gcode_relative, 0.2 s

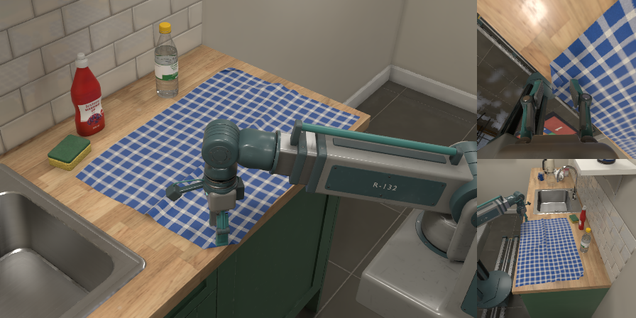R 448 280 212, 0 0 -100, 79 -61 0, 48. Base. Camera -102 983 1124, 46 -63 -63, -79 -61 4

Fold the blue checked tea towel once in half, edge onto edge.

G91 G1 X-0.7 Y-0.1 Z-12.2 A0.0 B0.0 C-0.2 S48.2
